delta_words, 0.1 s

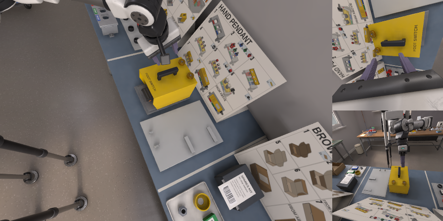R 59 419 390, 33 91 25, -80 41 -44, 60. Base. Camera 652, 13 91 40, 99 -14 0

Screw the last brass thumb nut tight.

done
